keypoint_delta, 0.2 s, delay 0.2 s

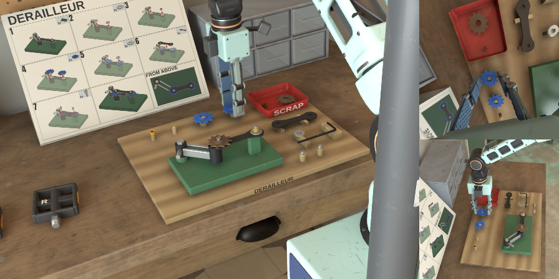R -5 628 1142, 0 100 0, 40 0 -92, 47. Base. Camera 1555, -5 53 84, 100 9 0

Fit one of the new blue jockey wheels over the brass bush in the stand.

R507470474501499497495501510 B500500500
